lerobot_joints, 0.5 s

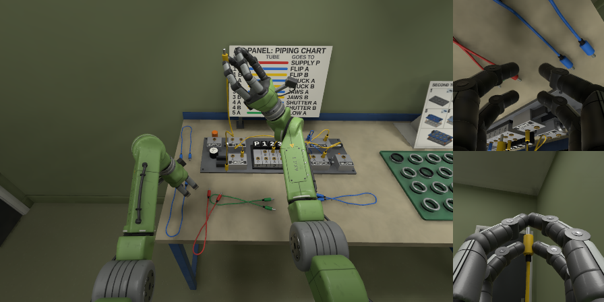R joints -2 17 44 47 161 -81 22, 625 -19 519, 11 64 76, 97 -23 5, 0, tips 18 -6 147, 18 6 148, -18 11 147, -18 -12 146. L joints 1 -3 55 63 60 -125 -92, 577 141 88, 22 -26 -94, 76 65 0, 21, tips 18 18 147, 18 -18 147, -18 -19 146, -18 19 147. Torso joints 772. Base. Head 0 46. Camera 115 0 740, 70 0 -72, 0 -100 0
{"right_j1.pos": -2.1, "right_j2.pos": 17.1, "right_j3.pos": 44.3, "right_j4.pos": 46.8, "right_j5.pos": 160.5, "right_j6.pos": -81.4, "right_j7.pos": 22.0, "right_grip.pos": 0, "right_thumb_x.pos": 18.1, "right_thumb_y.pos": -5.6, "right_thumb_z.pos": 147.5, "right_index_x.pos": 18.4, "right_index_y.pos": 5.7, "right_index_z.pos": 148.3, "right_middle_x.pos": -18.4, "right_middle_y.pos": 11.2, "right_middle_z.pos": 146.8, "right_ring_x.pos": -18.4, "right_ring_y.pos": -12.4, "right_ring_z.pos": 146.4, "left_j1.pos": 1.0, "left_j2.pos": -3.1, "left_j3.pos": 54.7, "left_j4.pos": 62.6, "left_j5.pos": 59.6, "left_j6.pos": -125.4, "left_j7.pos": -92.1, "left_grip.pos": 16, "left_thumb_x.pos": 18.3, "left_thumb_y.pos": 18.2, "left_thumb_z.pos": 146.8, "left_index_x.pos": 18.4, "left_index_y.pos": -18.3, "left_index_z.pos": 146.5, "left_middle_x.pos": -18.4, "left_middle_y.pos": -18.8, "left_middle_z.pos": 146.5, "left_ring_x.pos": -18.4, "left_ring_y.pos": 18.6, "left_ring_z.pos": 146.5, "t1.pos": 771.7, "forward.pos": 0.0, "left.pos": 0.0, "turn_left.pos": 0.0, "pan.pos": 0.0, "tilt.pos": 45.7}

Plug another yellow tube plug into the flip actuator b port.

{"right_j1.pos": -2.1, "right_j2.pos": 17.1, "right_j3.pos": 44.3, "right_j4.pos": 46.8, "right_j5.pos": 160.5, "right_j6.pos": -81.4, "right_j7.pos": 21.9, "right_grip.pos": 0, "right_thumb_x.pos": 18.1, "right_thumb_y.pos": 0.5, "right_thumb_z.pos": 144.7, "right_index_x.pos": 18.4, "right_index_y.pos": -5.6, "right_index_z.pos": 143.4, "right_middle_x.pos": -18.4, "right_middle_y.pos": 3.4, "right_middle_z.pos": 143.9, "right_ring_x.pos": -18.4, "right_ring_y.pos": -4.6, "right_ring_z.pos": 143.6, "left_j1.pos": 1.0, "left_j2.pos": -3.1, "left_j3.pos": 54.7, "left_j4.pos": 62.6, "left_j5.pos": 59.6, "left_j6.pos": -125.4, "left_j7.pos": -92.1, "left_grip.pos": 16, "left_thumb_x.pos": 18.3, "left_thumb_y.pos": 18.4, "left_thumb_z.pos": 146.8, "left_index_x.pos": 18.4, "left_index_y.pos": -18.6, "left_index_z.pos": 146.6, "left_middle_x.pos": -18.4, "left_middle_y.pos": -19.3, "left_middle_z.pos": 146.6, "left_ring_x.pos": -18.4, "left_ring_y.pos": 19.3, "left_ring_z.pos": 146.7, "t1.pos": 771.7, "forward.pos": 0.0, "left.pos": 0.0, "turn_left.pos": 0.0, "pan.pos": 0.0, "tilt.pos": 45.8}
